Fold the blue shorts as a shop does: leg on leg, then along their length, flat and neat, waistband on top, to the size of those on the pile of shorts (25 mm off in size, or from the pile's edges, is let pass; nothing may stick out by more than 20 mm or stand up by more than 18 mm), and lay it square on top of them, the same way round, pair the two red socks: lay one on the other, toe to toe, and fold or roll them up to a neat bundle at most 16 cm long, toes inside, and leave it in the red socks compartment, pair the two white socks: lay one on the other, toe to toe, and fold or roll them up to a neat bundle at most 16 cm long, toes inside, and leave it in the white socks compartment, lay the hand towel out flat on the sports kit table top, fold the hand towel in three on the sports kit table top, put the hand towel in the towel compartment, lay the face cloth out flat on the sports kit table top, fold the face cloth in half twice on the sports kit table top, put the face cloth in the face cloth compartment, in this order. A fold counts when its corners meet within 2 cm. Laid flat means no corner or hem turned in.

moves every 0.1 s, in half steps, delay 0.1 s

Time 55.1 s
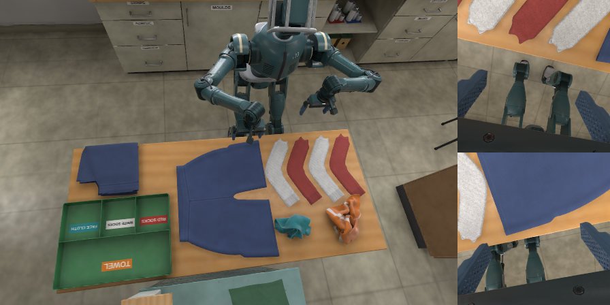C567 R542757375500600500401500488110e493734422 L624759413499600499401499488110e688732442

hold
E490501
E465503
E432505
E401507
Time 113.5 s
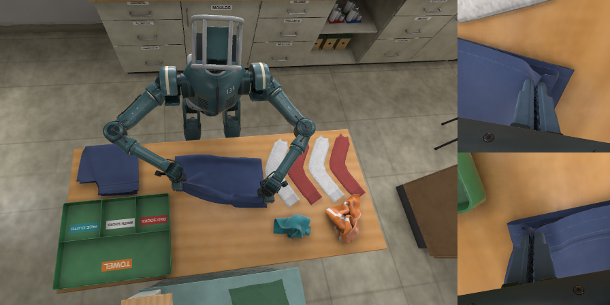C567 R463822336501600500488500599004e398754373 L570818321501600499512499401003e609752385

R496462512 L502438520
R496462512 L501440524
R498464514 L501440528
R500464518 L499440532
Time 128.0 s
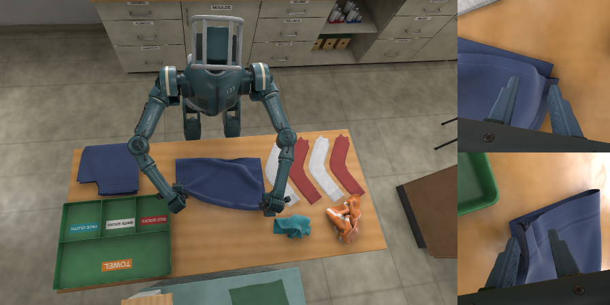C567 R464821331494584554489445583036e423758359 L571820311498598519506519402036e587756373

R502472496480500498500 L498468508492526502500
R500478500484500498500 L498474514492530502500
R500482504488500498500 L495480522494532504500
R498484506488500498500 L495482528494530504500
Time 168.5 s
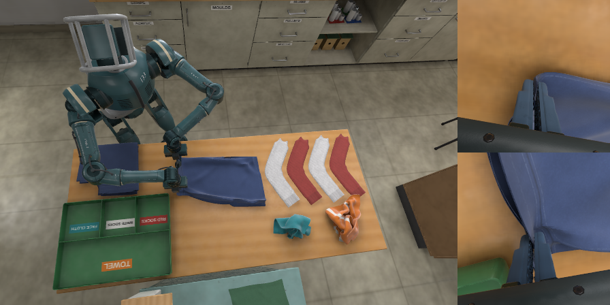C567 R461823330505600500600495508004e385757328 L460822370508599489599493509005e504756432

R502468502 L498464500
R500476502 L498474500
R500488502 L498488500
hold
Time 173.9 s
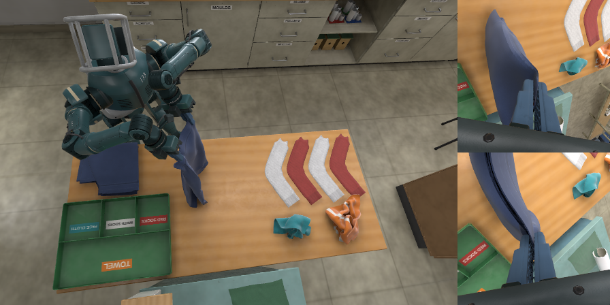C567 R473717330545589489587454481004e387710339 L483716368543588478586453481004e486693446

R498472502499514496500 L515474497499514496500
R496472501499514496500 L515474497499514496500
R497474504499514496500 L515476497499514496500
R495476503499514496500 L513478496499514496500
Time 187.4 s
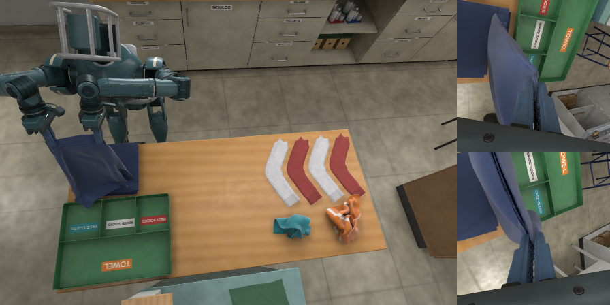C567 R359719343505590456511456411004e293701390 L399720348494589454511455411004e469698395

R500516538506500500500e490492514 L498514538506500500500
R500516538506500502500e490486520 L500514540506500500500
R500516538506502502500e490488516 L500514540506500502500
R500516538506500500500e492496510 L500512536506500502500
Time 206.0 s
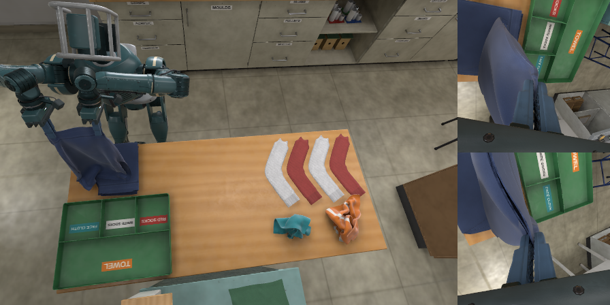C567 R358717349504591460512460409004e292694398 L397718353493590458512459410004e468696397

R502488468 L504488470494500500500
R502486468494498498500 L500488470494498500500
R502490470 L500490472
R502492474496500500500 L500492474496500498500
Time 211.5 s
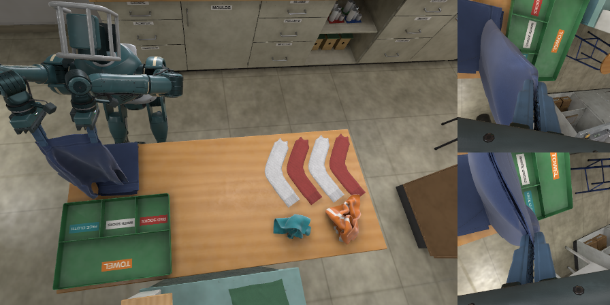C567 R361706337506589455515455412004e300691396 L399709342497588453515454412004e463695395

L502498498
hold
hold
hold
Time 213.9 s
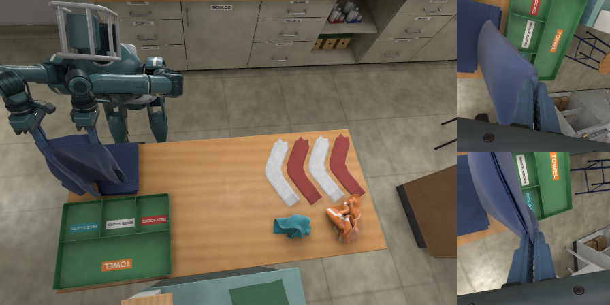C567 R361706336507589455516455412004e301691395 L400708342496588453515454413004e463695396

hold
hold
hold
hold
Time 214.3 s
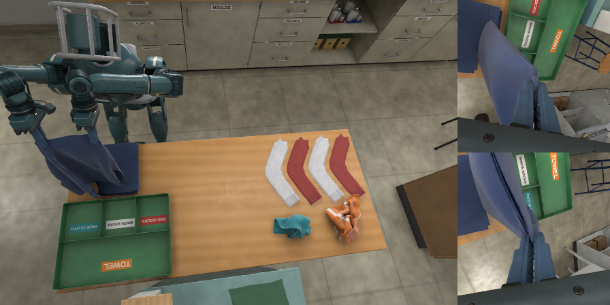C567 R361706336507589455516455412004e301691395 L400708342496588453515454413004e463695396

hold
hold
hold
hold
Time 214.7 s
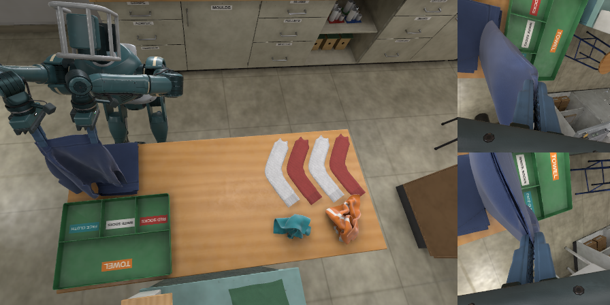C567 R361706336507589455516455412004e301691395 L400708342496588453515454413004e463695396

hold
hold
hold
hold
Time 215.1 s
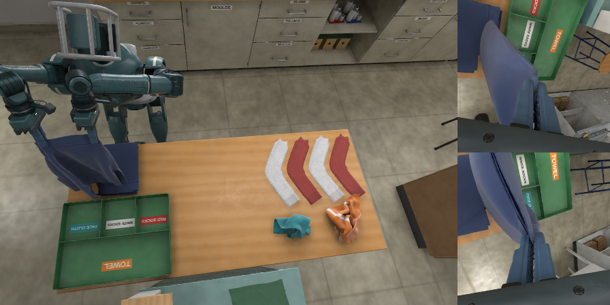C567 R361706336507589455516455412004e301691395 L400708342496588453515454413004e463695396

hold
hold
hold
hold
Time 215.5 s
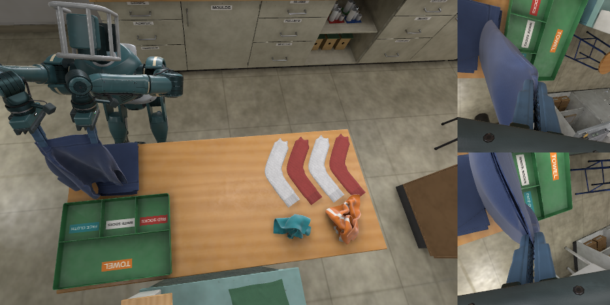C567 R361706336507589455516455412004e301691395 L400708342496588453515454413004e463695396

hold
hold
hold
hold
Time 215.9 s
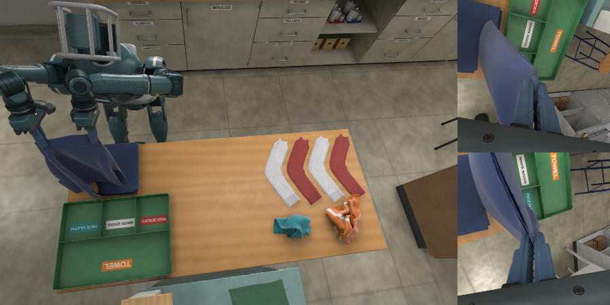C567 R361706336507589455516455412004e301691395 L400708342496588453515454413004e463695396

hold
hold
hold
hold
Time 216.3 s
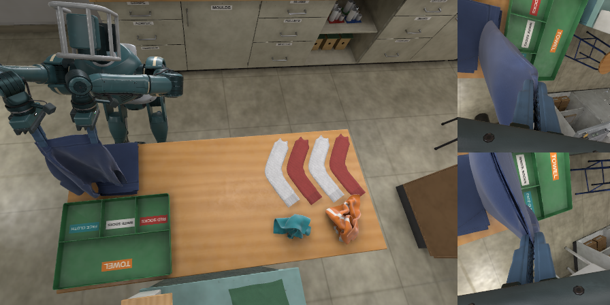C567 R361706336507589455516455412004e301691395 L400708342496588453515454413004e463695396

hold
hold
hold
hold
hold
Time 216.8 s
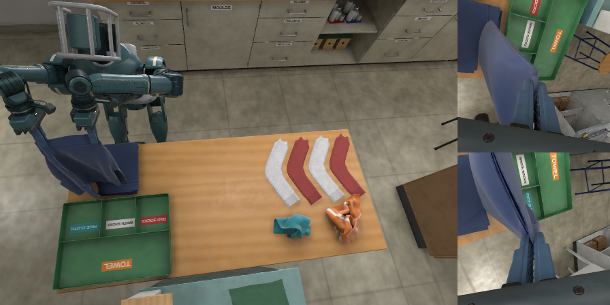C567 R361706336507589455516455412004e301691395 L400708342496588453515454413004e463695396

hold
hold
hold
hold
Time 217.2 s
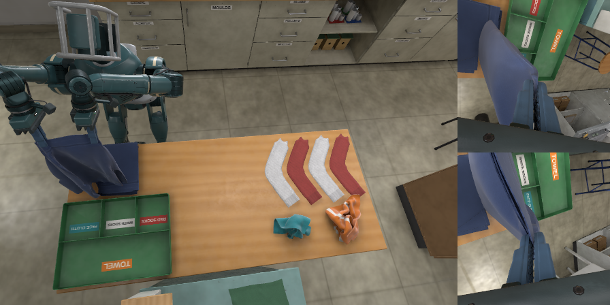C567 R361706336507589455516455412004e301691395 L400708342496588453515454413004e463695396

hold
hold
hold
hold
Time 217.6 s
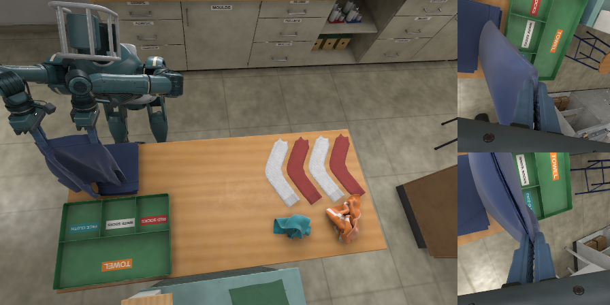C567 R361706336507589455516455412004e301691395 L400708342496588453515454413004e463695396

hold
hold
hold
hold
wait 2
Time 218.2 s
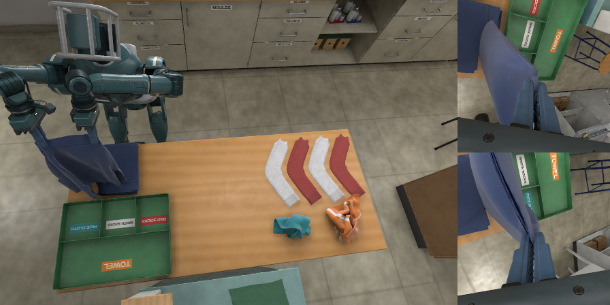C567 R361706336507589455516455412004e301691395 L400708342496588453515454413004e463695396

hold
hold
hold
hold
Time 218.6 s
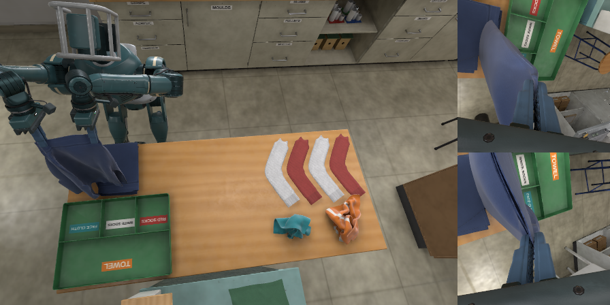C567 R361706336507589455516455412004e301691395 L400708342496588453515454413004e463695396

hold
hold
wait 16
R500504508 L500506508
R500510516500502500500 L500512516502500500500
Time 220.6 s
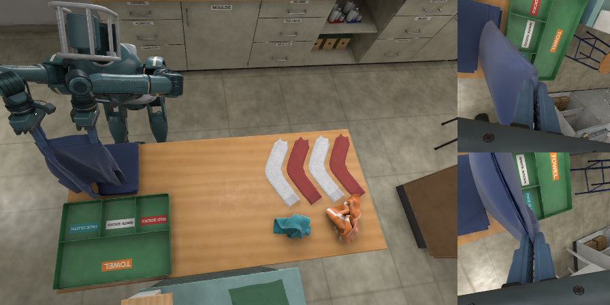C567 R361706336507589455516455412004e301691395 L400708342496588453515454413004e463695396

R500516526 L500518524502502500500
R500522532 L500520528502502500500
R498522534502502500500 L498522532502502500500
R498522534 L496522532502502500500
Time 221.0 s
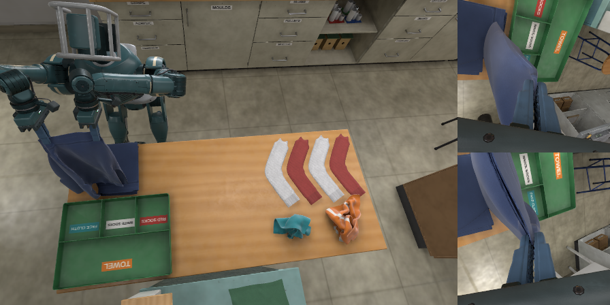C567 R361710341506589455515455412004e297692397 L400712346496588454515455412004e466695396

R496522532504502500500 L496522532504502502500
R496520534 L498518534
R496520536504500500500 L498516534504500500500e510498510
R498522538506500500500 L496516534506500500500e508496510
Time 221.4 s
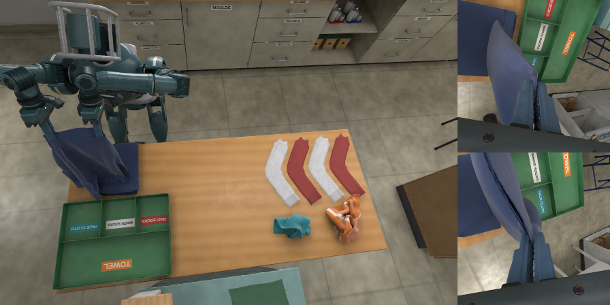C567 R360714348506590457513457411004e294692399 L399716353495589455514456411004e469696397

R498522536506502500500 L496518534506502500500
R500520534506502500500 L496520534506502500500
R498522532506500502500 L498520534506500502500
R496522532506500502500 L500518532506500502500
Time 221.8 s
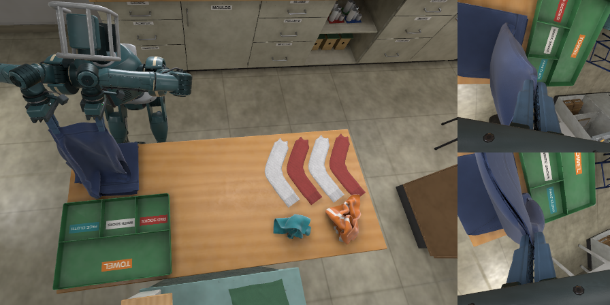C567 R360719355505592461513460409004e291693400 L398720360495591459513460409004e471696398

R496522534e488500512 L500518532506502500500
R496520534506500500500e488498512 L498518532506502500500
R496520534506502500500 L498520532506502502500
R498520532506502500500 L498522530506500502500
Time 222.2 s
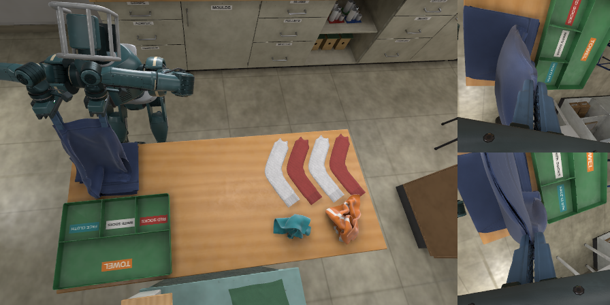C567 R359723361504593463513463408004e288693402 L398724366494592462513463408004e473697399

R500522534508500502500 L498522530506500500500
R498522536508500502500 L496520532506502500500
R498524534506502502500 L498520534508502500500
R496524532506502500500 L500522534508500502500
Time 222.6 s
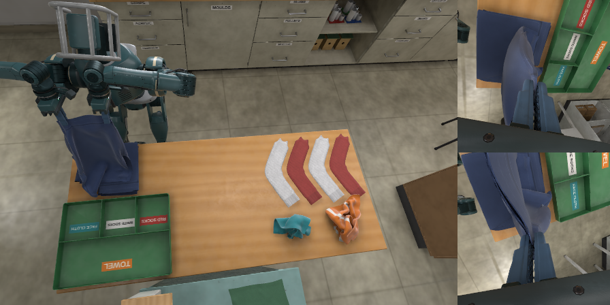C567 R359729370503595468512468406004e286694403 L398729373493594467512468406004e474698399

R496522528508500500500 L502522530506500502500
R496518524506500500500 L502520524506502500500
R498516518504502500500 L500516518
R500512514504500502500 L498512514504500500500
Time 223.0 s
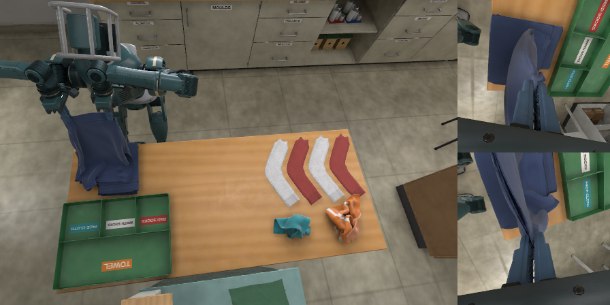C567 R358733376503596472512472405004e285694404 L398734380492595471512472405004e476699399

L498506508
R500502502502500500500
hold
hold
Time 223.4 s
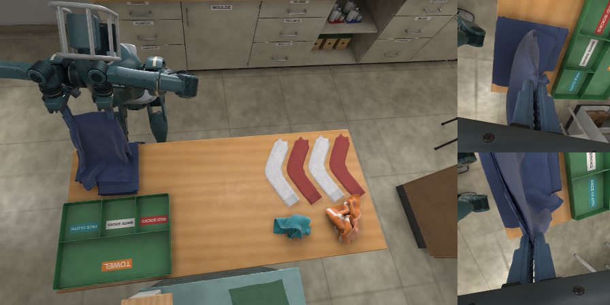C567 R358735377503597474512474404004e285695403 L398736381492596473512474404004e476699399

hold
hold
hold
hold
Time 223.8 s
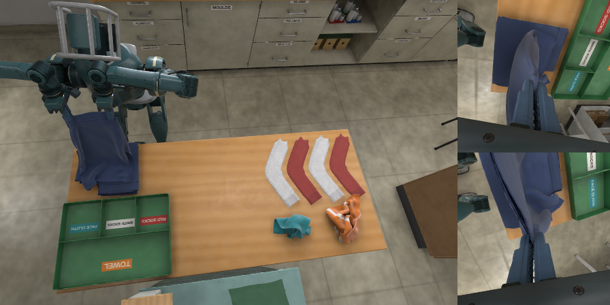C567 R358735377503597474511474404004e284695403 L398736381492596473512474404004e476699399

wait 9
R500498502 L498498502
R500494504 L498496502
R500492508 L498492504500502500500
R502492510500502500500 L498490506
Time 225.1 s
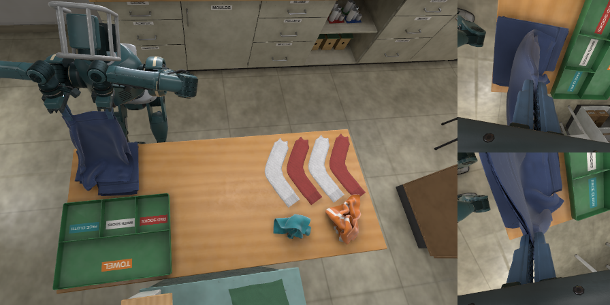C567 R358735378503597474511474404004e284695404 L397735382492596473512474404004e476699399

R502492512 L498488506500502502500
R502490512 L498488506
R502490510502500500500 L500488506
R500490508 L500490506500502500500
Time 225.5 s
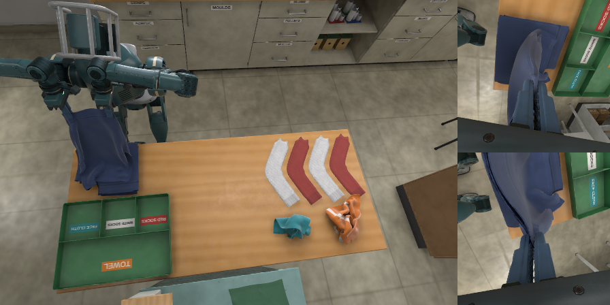C567 R359733380502597474511474404004e285694405 L397733383491596473511474404004e476698399

R500492506 L500492504
R500494504500502500500 L498494504
R500496502
hold
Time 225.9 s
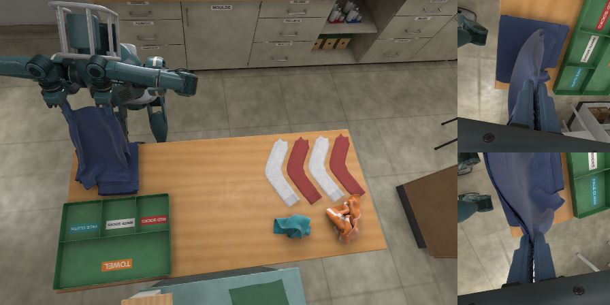C567 R359731381502597475510474404004e285693405 L397731384490596473510474404004e475698400

hold
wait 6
L502498500e502496508
R500498502
R500494502 L502494500
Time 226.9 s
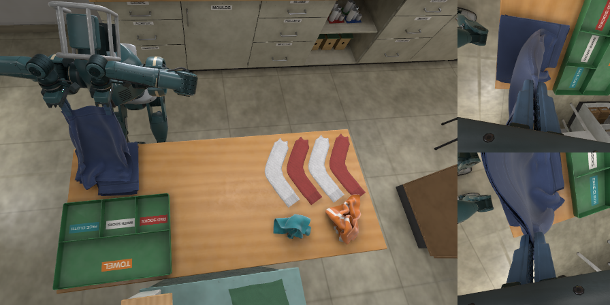C567 R359731381502597475510474404004e285693405 L397731384491596473510474404004e475697400

R500494502 L502492500
R500496502 L502492502
R500496502 L502494502
R500494500 L502492502
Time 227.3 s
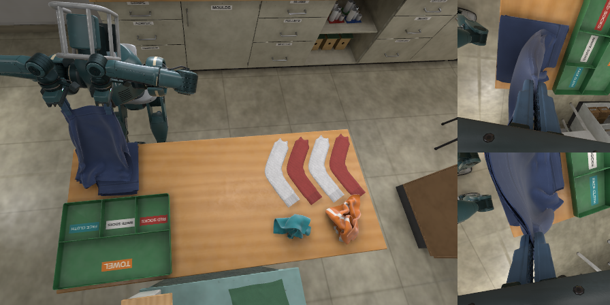C567 R359730382502597475510475404004e285693406 L397730384491596473510474404004e475697401

R498494500 L502492500
L502496502498500498500
R500496500 L500498502
hold
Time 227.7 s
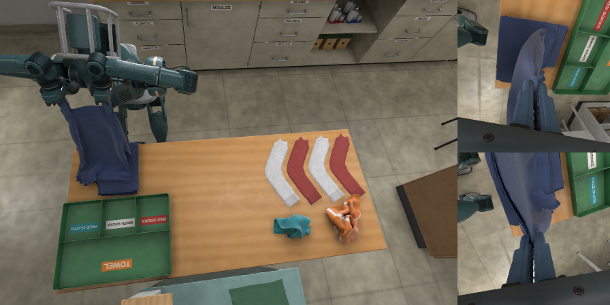C567 R358729382502597475510475404004e285693406 L398729384491596473510473404004e476697401

R500498500
hold
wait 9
R500502500500498500500 L500502500
R500512500 L500510500502498502500
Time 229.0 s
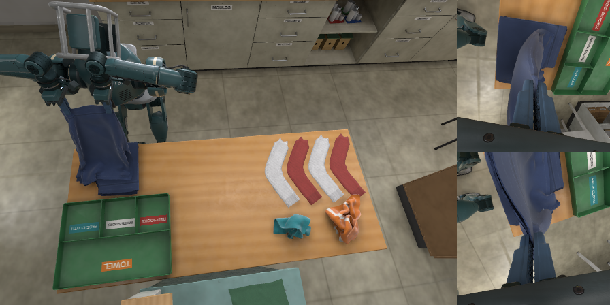C567 R358729382502597475510474404004e285693406 L398729384491596472510473404004e475696401

R498524500502500500500 L500522502504498502500
R498536500506500500500 L498536502506500500500
R496544500506498500500 L498544502506500500500
R496546500506498502500 L498546500506498502500
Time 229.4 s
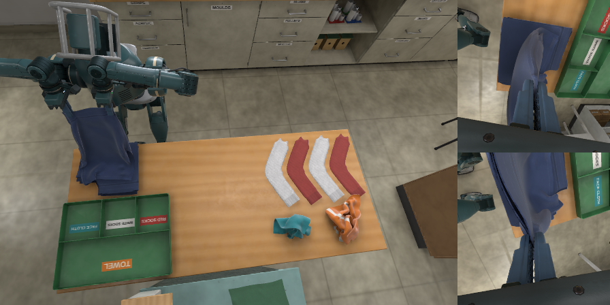C567 R358735381502597477511477403004e284694405 L397734385491596475510476403004e476698400

R498546500506498502500 L498544500506498502500
R502544500506500500500 L498546500506498500500
R500544498506500500500 L498546498506498500500
R500544498506498500500e498510490 L498544498506500502500e504514490
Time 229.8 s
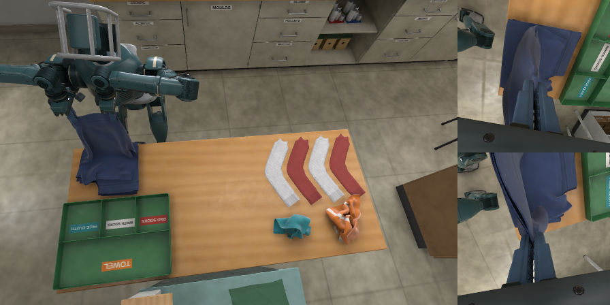C567 R358745381502598481512481403004e283697402 L397744384491597479512480403004e477702397

R500544496508498502500 L500544498508500502500
R500542492508500502500 L502544494508500502500
R502542488508500500500 L502542490508500502500
R504542482510500500500 L504542482508500500500
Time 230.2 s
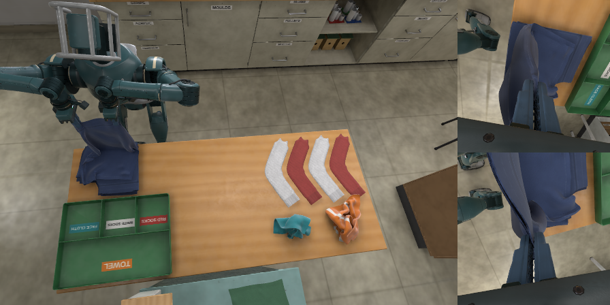C567 R358754380501599486512486402004e283700399 L397754383490598484512486402004e478706394

R506542478510500502500 L504542478510500500500
R510540472508500502500 L506544474510500502500
R510538470508500502500 L506542474510500502500
R508536472510500500500 L504538476510500502500
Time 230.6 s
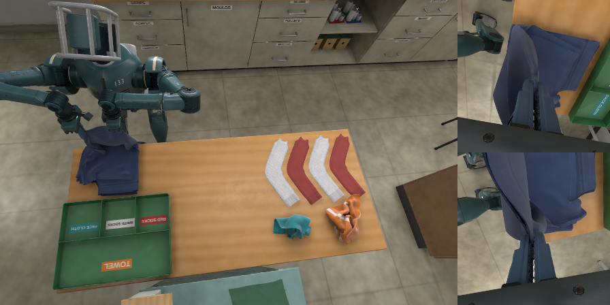C567 R359763375500600493513493401004e286703393 L398763378489599491512493401004e479712390

R504536474510500500500 L502534476510500502500
R504534470512500502500 L504530470510500502500
R506532466512500502500 L508528466512500502500e502522490
R508528462512500502500 L510528464512500502500
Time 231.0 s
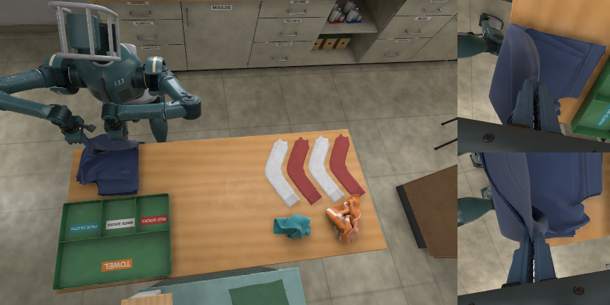C567 R360770370500600500513500401004e288708387 L398769374488599498512499401004e479718387

R508524462512500502500 L510526464512500502500
R508524462514500502500 L508524464512500502500
R506524462514500502500 L508524462512500502500
R506524462512500502500 L508526460512500502500
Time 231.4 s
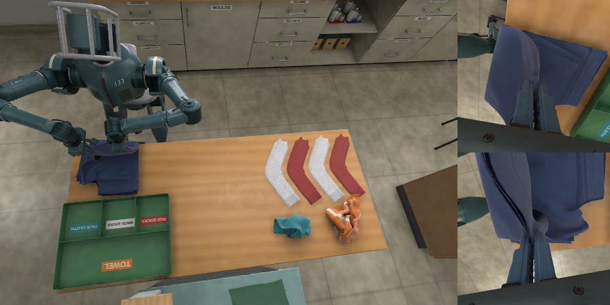C567 R362776360498599511513511401004e293713381 L400776365487599509512510401004e480723385

R508524462512500500500 L510528460512500502500
R510528464512500502500 L508530462514500500500
R508530466512500502500 L506530462514500500500
R506534466514500502500 L504530464512500502500
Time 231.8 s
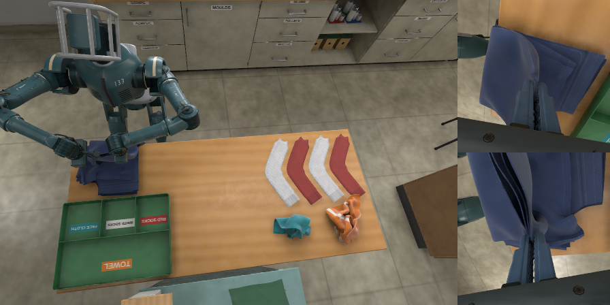C567 R364782353497598520513520403004e299718376 L402782356486597518512520403004e478729382

R504534468514500502500 L506532468512500502500
R504536468514500502500 L506536470514500502500
R504536468512500502500 L506538470514500502500
R504536468512500502500 L506538472512500502500
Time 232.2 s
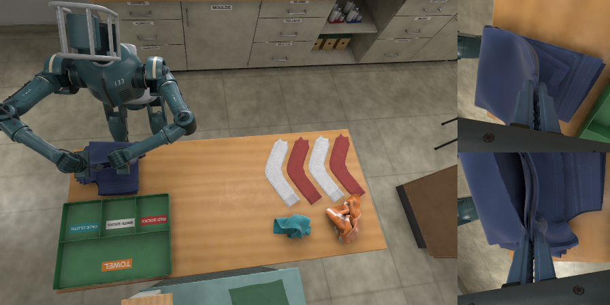C567 R364789346496595530512530406004e305724371 L403789349485595528512530405004e474735378

R506536470514500502500 L504538474512500502500
R506538472514500502500 L506536474514500502500
R504540474514500502500 L506536474514500502500
R504542474512500502500 L504538476512500502500
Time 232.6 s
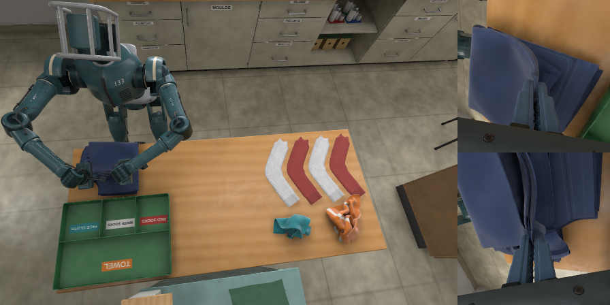C567 R365797339494592540512540409004e313732367 L404797344483591538511540409004e469741375

R504542476512500502500 L502540480512500502500
R504540478512500502500 L502542480512498502500
R504540480512498502500 L504542480512498502500
R506538484510498502500 L504538484510498500500
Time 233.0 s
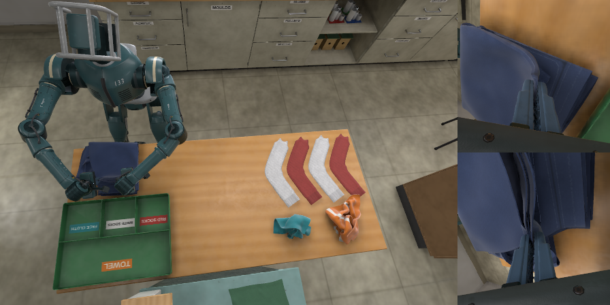C567 R366806334493587548511549413004e323741365 L405806339482587546511548413004e463748372

R506534488508498502500 L504534488508498500500
R504528490506500500500 L502528490506498500500
R504522492506500500500 L502522492504500502500
R502512496 L502510496502500500500
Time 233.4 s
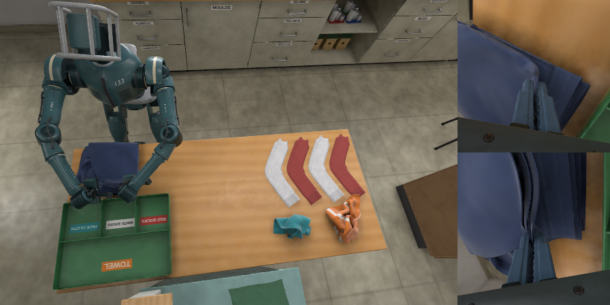C567 R367812332493584553512554416004e333750365 L406813336481584551512553416004e457753371

hold
L500500500500500500500
hold
R500500500
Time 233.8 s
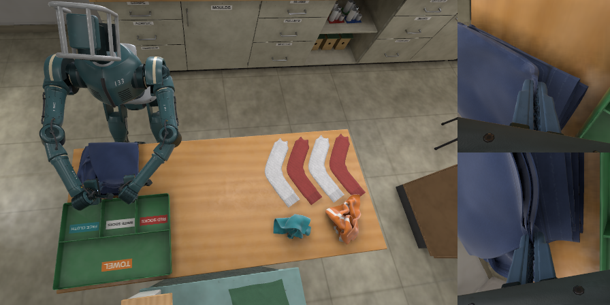C567 R367813331492584554512554417004e336752365 L406814336481584551512554417004e456754371

hold
R500504498 L498502500
R500508498 L498508498
R498514496498500500500 L498512496502502500500
R496516492498502500500 L498514494
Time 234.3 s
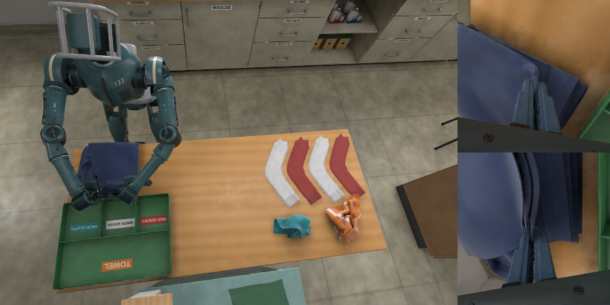C567 R367814331492584554512554417004e336753365 L406814336481584551512554417004e456755371

R494518490 L496516494502502500500
R496516490498502500500 L496518494502504500500
R496514492 L498516494
R496510494 L498510496
